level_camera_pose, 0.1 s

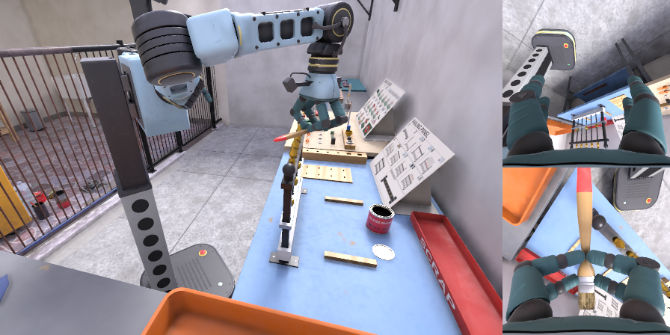R 138 201 535, -5 100 -3, -46 0 89, 1, tips 19 -9 108, 19 8 108, -19 17 107, -19 -17 108. L -309 314 1401, 20 93 -32, 84 0 54, 112, tips 18 66 131, 19 -66 131, -19 -66 131, -19 66 131. Base. Camera 618, -1 47 88, 100 3 0
R535550384495600497454500589001t500500500i500500500m500500500r500500500 L423578600520593468584500554112t500500500i500500500m500500500r500500500 B500500500

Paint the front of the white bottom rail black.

R545562397496600498454500589000t500510492i500486486m500482486r500517488
